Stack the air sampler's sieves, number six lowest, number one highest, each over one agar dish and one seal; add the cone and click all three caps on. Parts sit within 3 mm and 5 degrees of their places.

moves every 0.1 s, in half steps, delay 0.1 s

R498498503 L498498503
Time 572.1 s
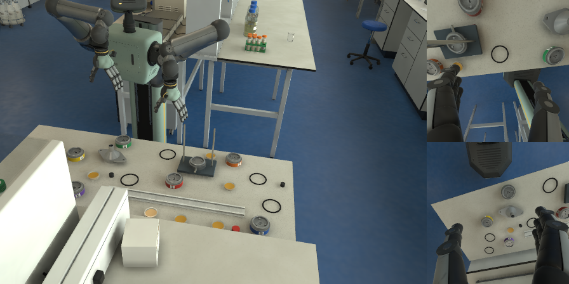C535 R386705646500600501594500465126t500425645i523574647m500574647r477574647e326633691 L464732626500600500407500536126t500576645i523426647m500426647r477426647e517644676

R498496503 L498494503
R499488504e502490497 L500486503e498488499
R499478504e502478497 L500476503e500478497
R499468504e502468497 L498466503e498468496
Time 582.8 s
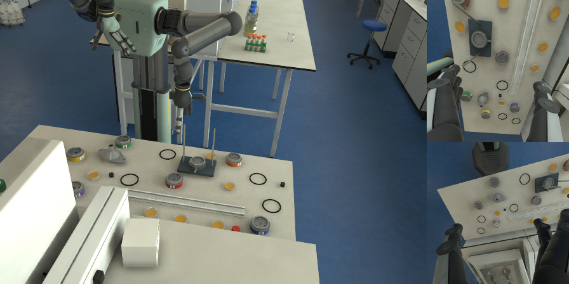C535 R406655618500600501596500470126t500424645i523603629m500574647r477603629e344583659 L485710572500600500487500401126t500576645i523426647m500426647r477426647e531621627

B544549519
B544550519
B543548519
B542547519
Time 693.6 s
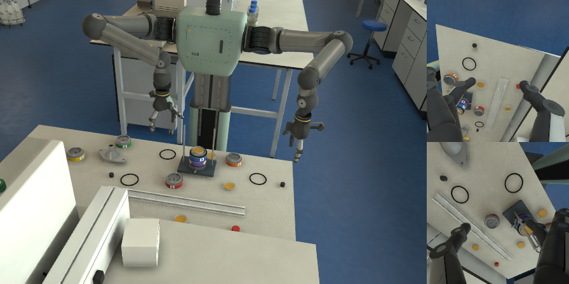C535 R454733600501600500570500572101t500440645i523600632m500558647r477599633e388628609 L593715539500600502499502400080t500549645i523398629m500452646r477397629e632623598

R413556523
R417556531
R419556541r500504496e433558592
R420556549e435568604 Le497500495
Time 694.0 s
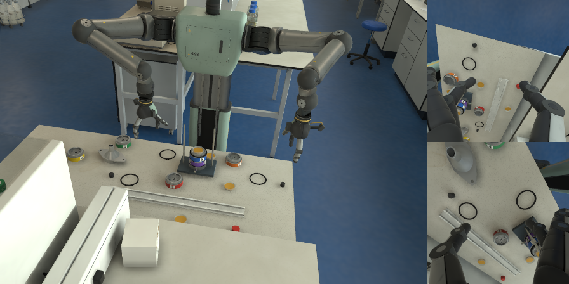C535 R435746605500600500570500572101t500440645i523600632m500558647r477598633e374639626 L593715539500600502499502400080t500549645i523398629m500452646r477397629e632624598

R424554557e445558609
R428550563r500504496e460542611
R433552572500498500500e468536618
R439548571e478526618
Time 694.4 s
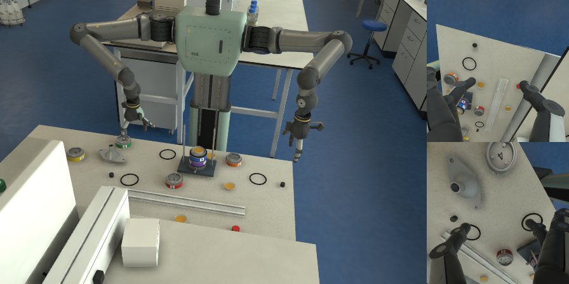C535 R420758619500600500569500572101t500440645i523600632m500558647r477598633e364649652 L593715540500600502499502400080t500549645i523398629m500452646r477397629e632624598

R441548575
R442546579r500504496
R447544573
R455544564
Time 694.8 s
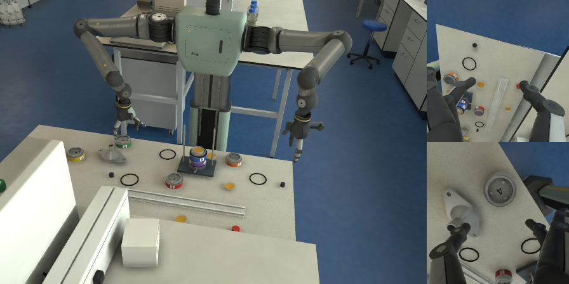C535 R407768635500600500569500572101t500440645i523600632m500558647r477598633e362651675 L593715540500600502499502400080t500549645i523398629m500452646r477397629e632624598

R467538545
R479530530r500504496
R492514514
R498504506502500501500
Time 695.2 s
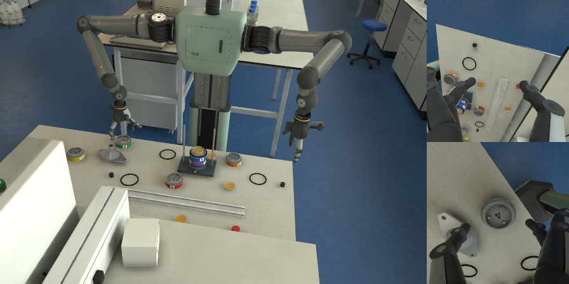C535 R402775641500600500569500572101t500440645i523600632m500558647r477598633e363650681 L593715539500600502499502400080t500549645i523398629m500452646r477397629e632624597

hold
Rr500504496
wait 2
R503500502
R504500501
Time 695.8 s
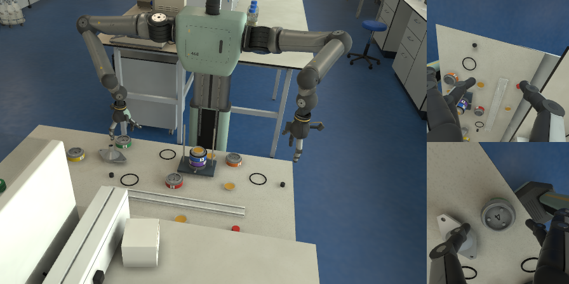C535 R402775641500600500569500572101t500440645i523600632m500558647r477597634e363650680 L593715540500600502499502400080t500549645i523398629m500452646r477397629e632624597

Rr500504497
hold
hold
R499512502r500504496
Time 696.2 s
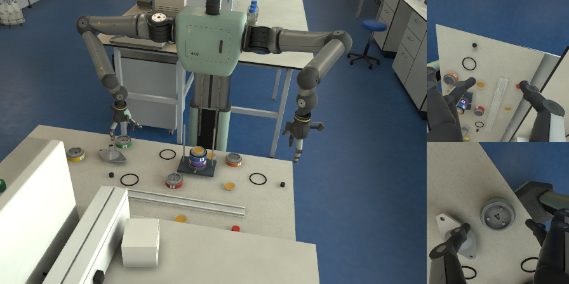C535 R402775641500600500569500572101t500440645i523600632m500558647r477599632e363651680 L593715539500600502499502400080t500549645i523398629m500452646r477397629e632624597

R499528502
R499540502498500499500r500504497
R499542502t500502500i500503497m500499500r500503497e501520476
R500532503t500505500m500496500e501518483
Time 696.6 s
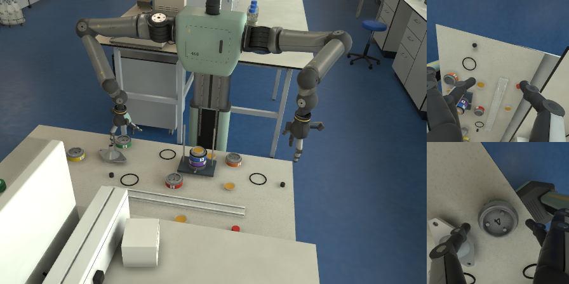C535 R402783641500600500569500572101t500440645i523599632m500558647r477601630e362654674 L593715539500600502499502400080t500549645i523398629m500452646r477397629e632624597

R502516504t500508500m500492500
R500504503t500511500m500490500
R500500503m500489500
Rt500507500m500489500
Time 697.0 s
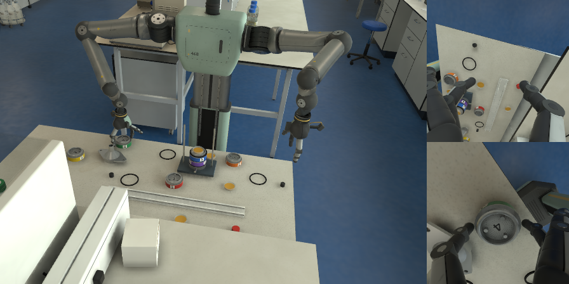C535 R402786641500600500569500572082t500449645i523599632m500548647r477602629e363655673 L593715540500600502499502400080t500549645i523398629m500452646r477397629e632624597

Rt500505500m500489500
Rt500497500m500496500
Rt500506500i500501499m500484498r500496503
Rt500515500i500498502m500473496r500494505
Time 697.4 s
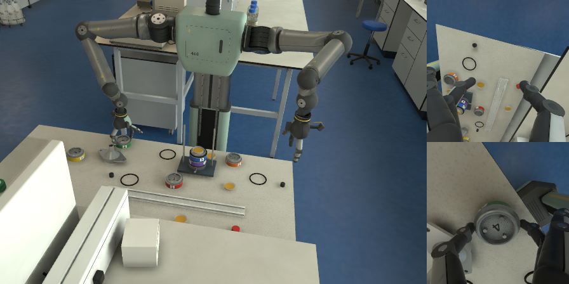C535 R402786641500600500569500572078t500449645i523599633m500544647r477601630e363655673 L593715539500600502499502400080t500549645i523398629m500452647r477397629e632624597

Rt500519499i500495504m500472495r500494505
R500496500t500523498i500494504m500469494r500494505
R501476498t500524497i500494504m500469493r500494505
R507450495i500494504m500468493r500493505
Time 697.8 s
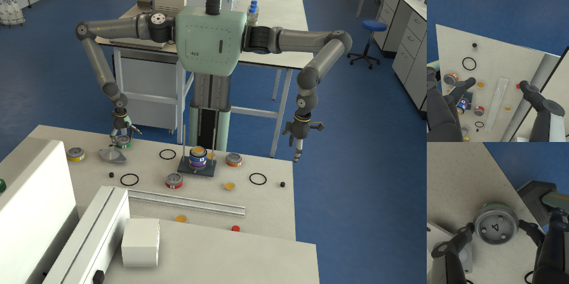C535 R402784641501600500569500572075t500450645i523592638m500543647r477594636e362654675 L593715539500600502499502400080t500549645i523398629m500452647r477397629e632624597

R516428482i500493504r500493504
R528418468t500522498i500493504r500493504
R538418449r500493504
R546428435i500495503r500493504
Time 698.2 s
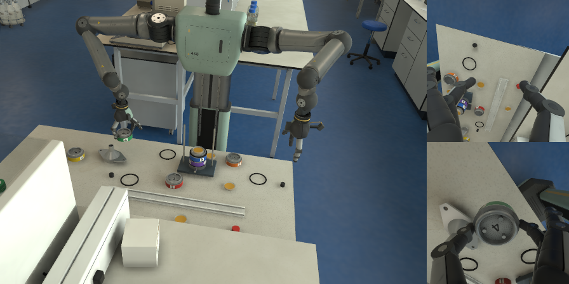C535 R407767634501600499569500572075t500450645i523584642m500543647r477586641e362651676 L593715540500600502500502400080t500549645i523398629m500452646r477397629e632624597

R554438425i500496502r500493504
R558448426
R563448427e517506381
R569448432i500498501r500498501e523496378
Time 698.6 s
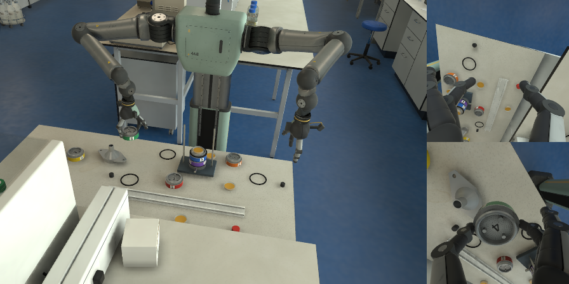C535 R420755618500600500569500572075t500450645i523580644m500543647r477579645e364653655 L593715539500600502499502400080t500549645i523398629m500452647r477397629e632624597

R572446437e534484376
R576442443e542460375
R580440451e553436378 Le498500496
R581440459e562428389 Le498502496
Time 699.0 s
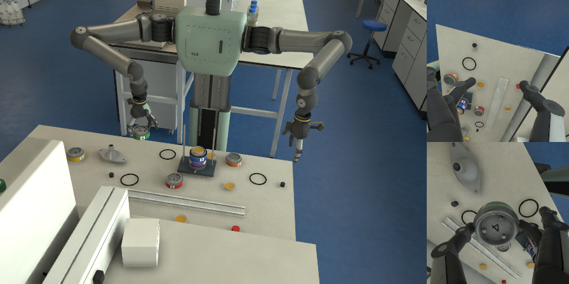C535 R436742605500600500569500572075t500450645i523579645m500543647r477578645e373645628 L593715539500600502499502400080t500549645i523398629m500452647r477397629e632624598

R583440469e570426402
R586438478e574432416
R588438488498500499500e577430428
R589438497e585430437
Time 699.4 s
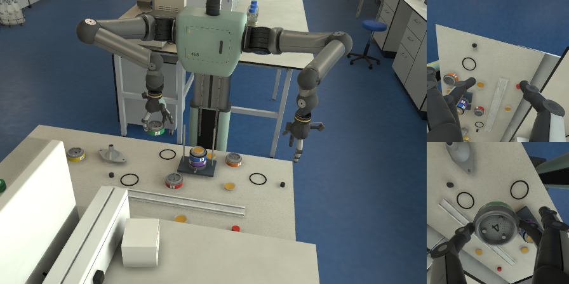C535 R455729600499600500569500572075t500450645i523579645m500543647r477578645e389629609 L593715539500600502499502400080t500549645i523398629m500452647r477397629e632624598

R591438508e585436447
R590440515e583450456
R592442519e584456462
R592446522e587460467
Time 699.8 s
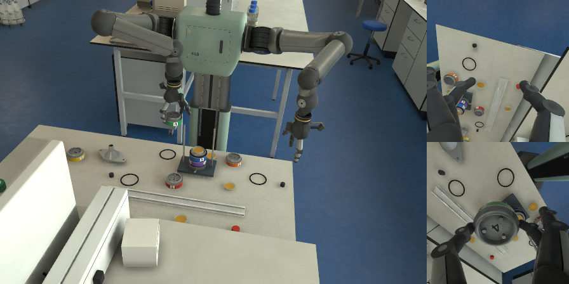C535 R475716602499600500569501572075t500450645i523579645m500543647r477578645e408616598 L593715539500600502499502400080t500549645i523398629m500452647r477397629e632624598

R593456512e586468471
R591468501e587478474
R577496489
R558528482
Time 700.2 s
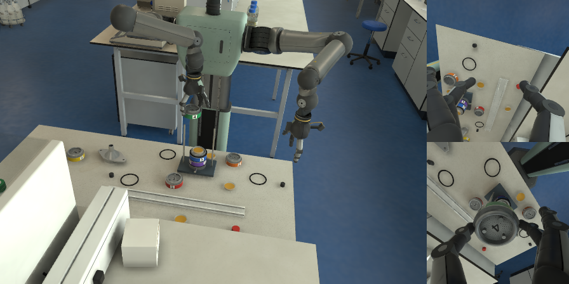C535 R495710602499600500569501572075t500450645i523579645m500543647r477578645e428612592 L593715540500600502499502400080t500549645i523398629m500452647r477397629e632624598

R534564486
R518592494
R506604499e531572476
R498606503e522572482
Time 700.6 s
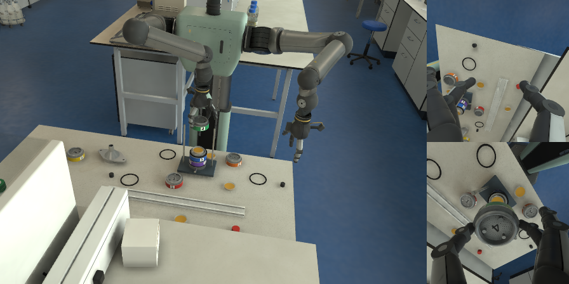C535 R501728600499600501569500572075t500450645i523579645m500543647r477578645e437624586 L593715539500600502499502400080t500549645i523398629m500452647r477397629e632624598

R496600505498498499500e514578486
R496588505e506578489
R496566505e507560495
R496546505e504542498
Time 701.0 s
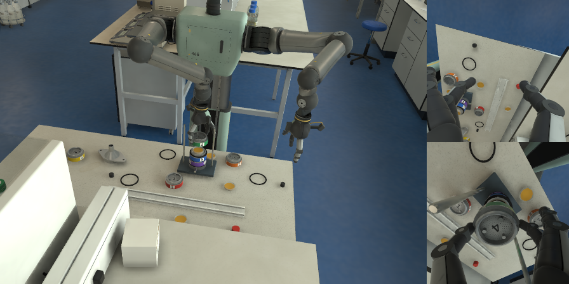C535 R501748600499600500569500573075t500450645i523579645m500543647r477578645e439640584 L593715539500600502499502400080t500549645i523398629m500452646r477397629e632624598

R498522503
hold
hold
hold
hold
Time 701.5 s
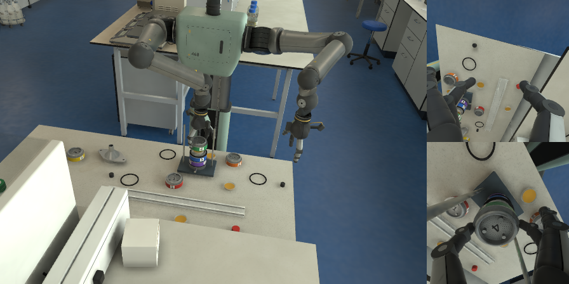C535 R501751600500600500569500573075t500450645i523579645m500543647r477578645e439642584 L593715539500600502499502400080t500549645i523398629m500452646r477397629e632624598

hold
R496496502
hold
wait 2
R499518504
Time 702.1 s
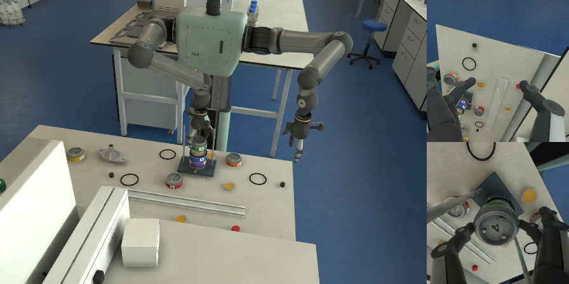C535 R500751600500600500569500573075t500450645i523579645m500543647r477578645e439642584 L593715539500600502499502400080t500549645i523398629m500452646r477397629e632624598

R501536506
R501538506
R499528504
R498520503
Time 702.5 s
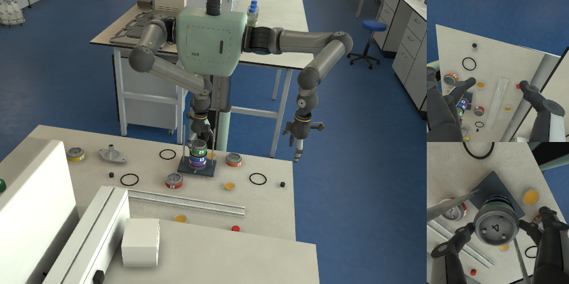C535 R501758600500600500569500573075t500450645i523579645m500543647r477578645e440648584 L593715539500600502499502400080t500549645i523398629m500452646r477397629e632624598

R499516504
hold
hold
hold
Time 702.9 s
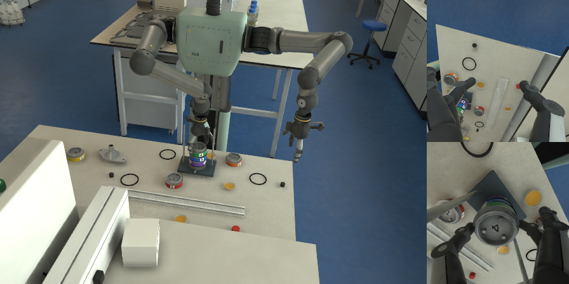C535 R501760600500600500569500573075t500450645i523579645m500543646r477578645e440650584 L593715539500600502499502400080t500549645i523398629m500452646r477397629e632624598

R499502502t500517499m500476496
Rt500506500m500492500
Rt500499500m500500501
Rm500501500
Rt500499500
R498496503
R498476503t500497501m500502500
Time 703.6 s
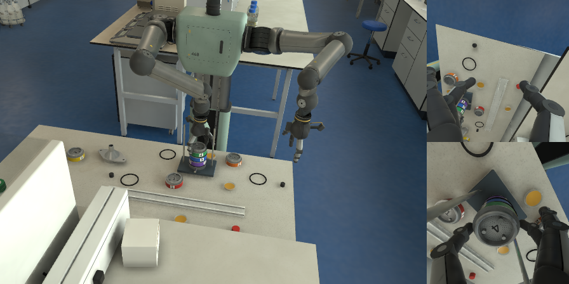C535 R501761600500600500569500573080t500448645i523579645m500545647r477578645e440650584 L593715539500600502499502400080t500549645i523398629m500452647r477397629e632624598

R498452503501500498500t500496501i500502499m500503500r500502499
R499426502t500496501m500504500e484444500 Le498502496
R494410501t500496500i500511494m500506500r500512494e485430503
R487400497500502500500t500496499i500514492m500508500r500514492e468426508
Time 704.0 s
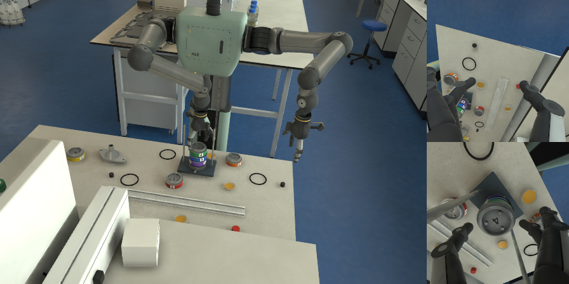C535 R500748600501600501569499573087t500444646i523580644m500548647r477580644e437639584 L593715539500600502499502400080t500549645i523398629m500452647r477397629e632624598

R475398493501504498500i500517489r500516489e455426515 Le492490497
R456404485502506501500t500498499r500510492
R438416482502508501500t500500499i500508494r500509493
R426426477500510500500t500501500i500505495r500507495
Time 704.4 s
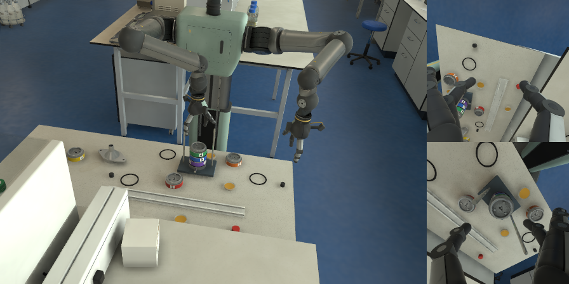C535 R493727598501600501571499570097t500440645i523598633m500555647r477594637e424623589 L593715539500600502500502400080t500549645i523398629m500452646r477397629e632623598

R419440474500510500500t500503500
R411452471502510501500i500504496r500504496e414466552
R405462468502512501500i500502498r500504496e422454561
R402474466500512500500r500503497e425466563
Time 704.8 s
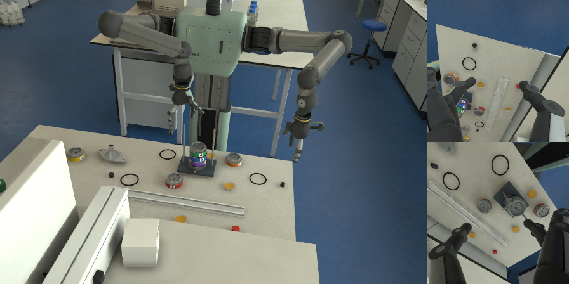C535 R475715591501600501576499564095t500442645i523598633m500555647r477600631e404614601 L593715539500600502499502400080t500549645i523398629m500452646r477397629e632623598

R402488466500512500500e430492557
R404510470500512500500i500505496
R408530471499512502500
R419552474500512503500
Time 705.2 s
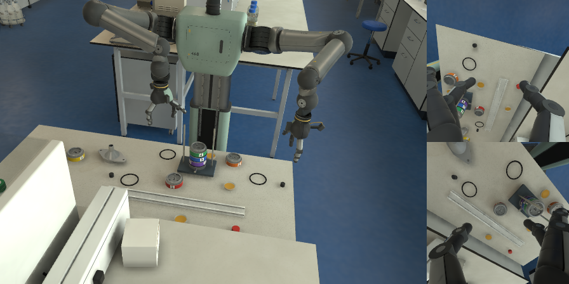C535 R454714583502600501582498557094t500443645i523598633m500555647r477602629e389616613 L593715540500600502499502400080t500549645i523398629m500452647r477397629e632623598

R431570478500512503500i500503497
R444584484499510502500
R453592488497510500500i500502498
R459598491499512502500i500503497
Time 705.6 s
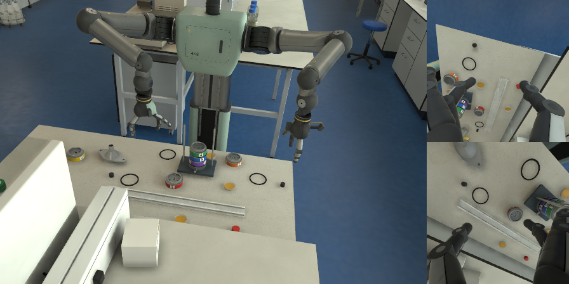C535 R440731578501600501587498550094t500443645i523600632m500555647r477602629e384628614 L593715539500600502499502400080t500549645i523398629m500452646r477397629e632623598

R461598492499512502500
R462598490498512499500
R460598489498510499500
R460596489497510500500e499574502
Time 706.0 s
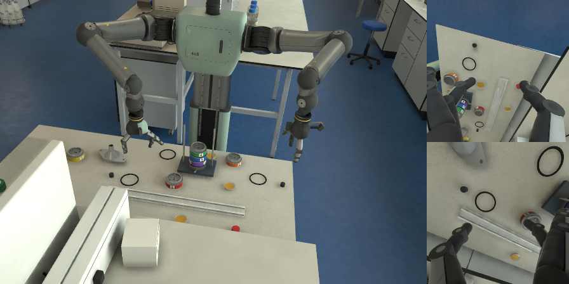C535 R432753575501600502591498542094t500443645i523600631m500555647r477602629e383641613 L593715539500600502499502400080t500549645i523398629m500452647r477397629e632623598

R463594489497510500500e498578506
R467588494500508500500
R469582494500506500500
R478564495497504500500
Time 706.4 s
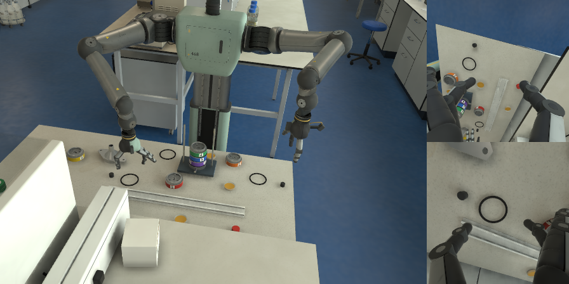C535 R423776572501600502594498535094t500443645i523600632m500555647r477602629e384656614 L593715539500600502499502400080t500549645i523398629m500452647r477397629e632623598

R488544499
R496520499
hold
hold
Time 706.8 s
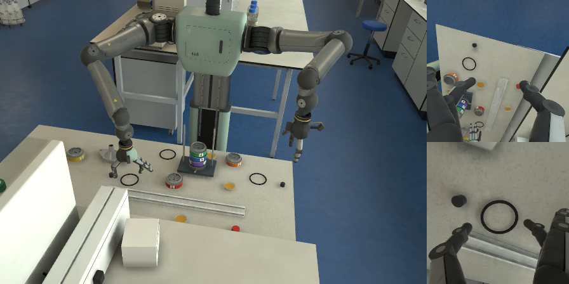C535 R421782572501600501594499534094t500443645i523600632m500555647r477602629e385659613 L593715539500600502499502400080t500549645i523398629m500452646r477397629e632623598

hold
hold
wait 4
R504516501
R507532501t500502500i500503498m500498500
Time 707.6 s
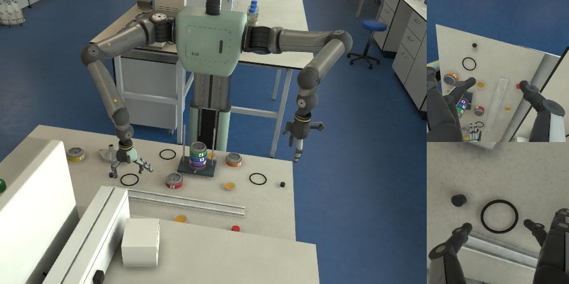C535 R422783571501600500594499534094t500443645i523600632m500555647r477602629e385660613 L593715540500600502499502400080t500549645i523398629m500452647r477397629e632623598

R504530501t500505500m500495500
R500518503t500509500m500491500
R499508502t500511500m500489500
R500502503t500509500m500489500
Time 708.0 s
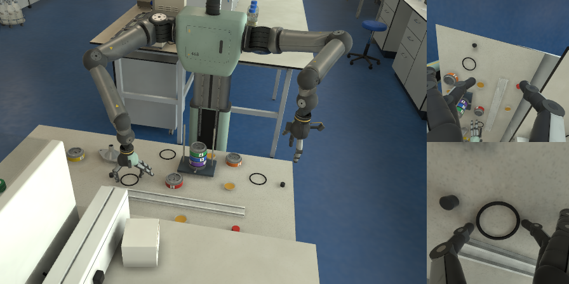C535 R423788571501600501594499534080t500450645i523602629m500547646r477602629e387663612 L593715539500600502499502400080t500549645i523398629m500452646r477397629e632623598

Rt500507500m500488500
Rt500496500m500497500
Rt500500501i500497502m500493500r500497503
Ri500494505r500496504
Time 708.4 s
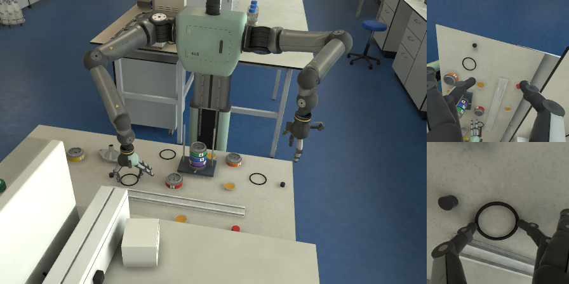C535 R423788571501600500594499534074t500451645i523602630m500543647r477602629e387663612 L593715540500600502500502400080t500549645i523398629m500452647r477397629e632623598

Rt500506500m500491500r500495505
Ri500496504m500489499r500495504
Ri500495504r500497502
Rt500505500
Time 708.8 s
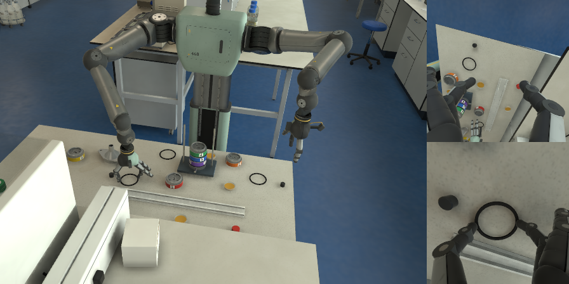C535 R423788571501600500594499534069t500453645i523596635m500539646r477594636e387663612 L593715540500600502499502400080t500549645i523398629m500452646r477397629e632623598

Rt500506499i500499501m500489499
R498502503500500500500t500507500i500498502m500488499r500502498
Rt500507500i500497502m500487499r500502498
R496500502t500507500i500499501m500486498r500502499
Rt500506500i500499500m500487498r500502499
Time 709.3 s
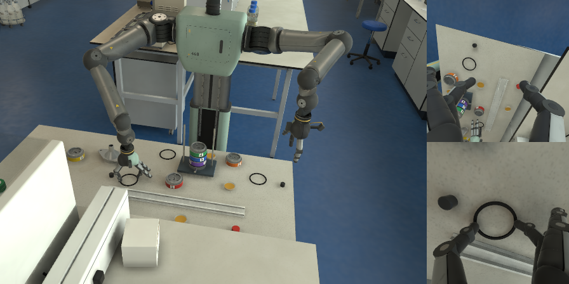C535 R423788571502600501594498535061t500457645i523592638m500536646r477590639e387663612 L593715539500600502500502400080t500549645i523398629m500452647r477397629e632623598

Rt500507499i500498501m500486497r500501499
Rt500508499i500497502m500485497
R499500502t500509499i500493504m500484497r500499501
R499498502
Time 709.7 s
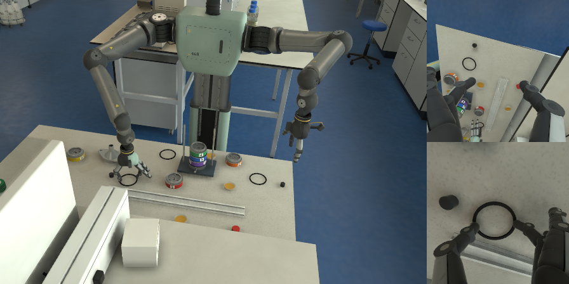C535 R423788571501600501594499535061t500457645i523590639m500535646r477589640e387663612 L593715539500600502499502400080t500549645i523398629m500452647r477397629e632623598

Rr500501499
R499496502i500495503
R500488503i500495503r500499501
R500478503501500498500r500496502
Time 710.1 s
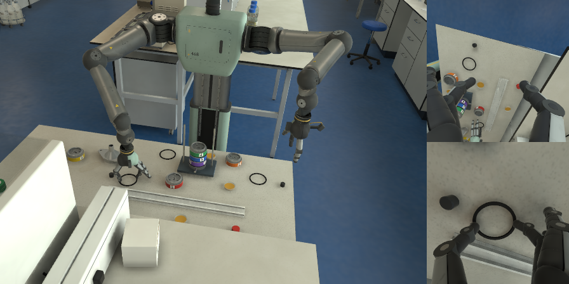C535 R423787571501600501594498534061t500457645i523583643m500535646r477589640e387662612 L593715539500600502499502400080t500549645i523398629m500452646r477397629e632623598

R502464504
R506450505e492470501
R513438506r500497502e493464499
R519430508500498500500r500496502e492460501
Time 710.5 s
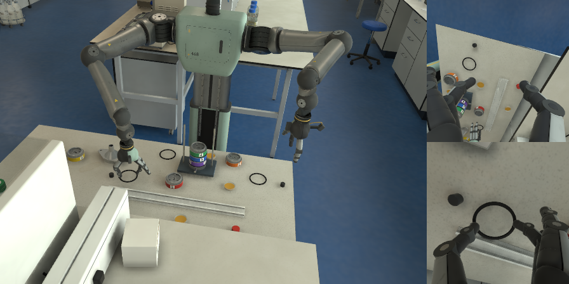C535 R424778572502600501594498535061t500457645i523580645m500535646r477585642e384656613 L593715539500600502499502400080t500549645i523398629m500452647r477397629e632623598

R527428511500494500500e492460501
R533428513500492500500e496462499
R539428515500492500500
R543432516500490500500r500498501
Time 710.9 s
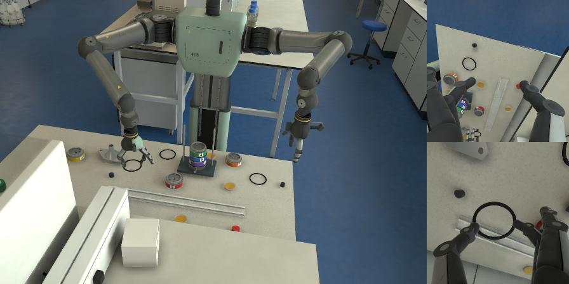C535 R430762574502600500592498539061t500457645i523580645m500535646r477581644e382648614 L593715539500600502499502400080t500549645i523398629m500452646r477397629e632623598

R546436519501490498500
R548436517501490498500
R548436520502490501500
R548436520500490500500e520462480
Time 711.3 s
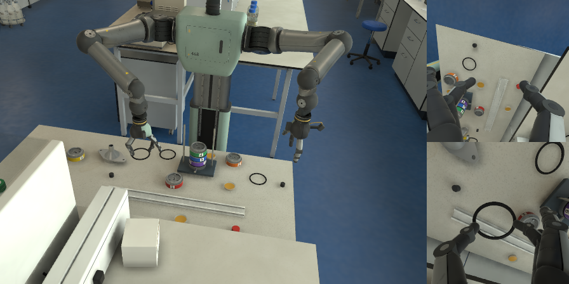C535 R440748578502600501589498546061t500457645i523580645m500535646r477579645e384641612 L593715539500600502500502400080t500549645i523398629m500452647r477397629e632623598

R546438519501490498500
R549436518501488498500
R549438518500488500500
R548438520500490500500e532450479
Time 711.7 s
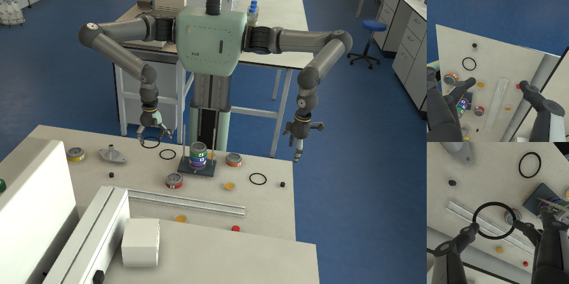C535 R451735582502600501585498553061t500457645i523580645m500535646r477579645e389633608 L593715539500600502499502400080t500549645i523398629m500452646r477397629e632623598

R548438520500490500500e539438480
R548438520500490500500e535442484
R551442522501490498500
R557442522501488498500e544450483
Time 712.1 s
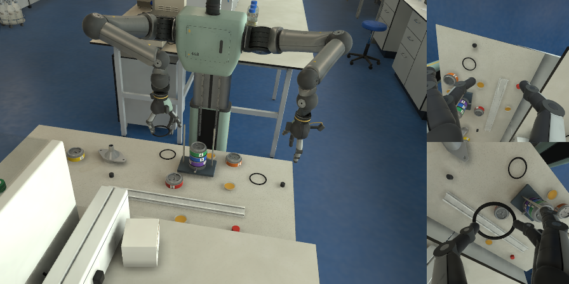C535 R463720586502600501580498560061t500457645i523580645m500535646r477579645e396621605 L593715539500600502500502400080t500549645i523398629m500452647r477397629e632623598

R558450523501488498500e554442484
R563458524500490500500e558452482
R567468528500490500500e560472476
R570478530501490498500e561484474
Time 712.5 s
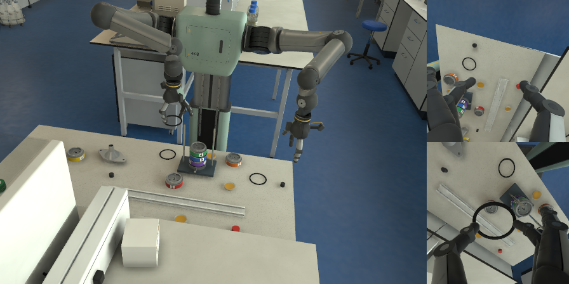C535 R475711591501600501575499566061t500457645i523580645m500535646r477579645e409611600 L593715540500600502500502400080t500549645i523398629m500452646r477397629e632623598

R573488530501492498500
R572502529500492500500
R569518529500492500500
R561534525501494498500
